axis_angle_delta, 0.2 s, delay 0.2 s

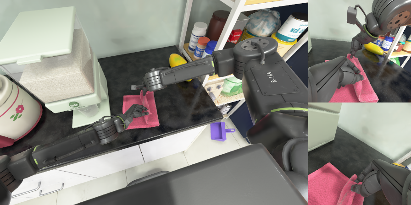R 539 -90 60, 2 18 -98, 99 -14 0, 3, tips 15 22 105, 15 37 103, 5 38 53, -8 36 47, -19 36 43. L 405 -70 62, -11 -79 -60, -99 14 0, 0, tips 13 -45 103, 12 -60 106, 5 -38 53, -8 -36 47, -18 -35 42. Camera 122 -20 577, 54 -16 -83, -28 -96 0

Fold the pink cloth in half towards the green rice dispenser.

right position: 0.8 5.2 -1.4; rotation: -0.99 0.12 -0.01 5.1; gripper: 0.0; thumb: 0.0 2.7 -1.0; index: 0.4 -2.0 -1.2; middle: 0.0 0.0 0.0; ring: 0.0 0.0 0.0; little: 0.0 0.0 0.0
left position: 0.7 5.4 -1.7; rotation: -0.99 0.14 -0.01 6.4; thumb: 0.2 -1.6 -0.8; index: 0.4 2.4 -0.8; middle: 0.0 0.1 0.0; ring: 0.0 0.0 0.0; little: 0.1 0.1 0.1
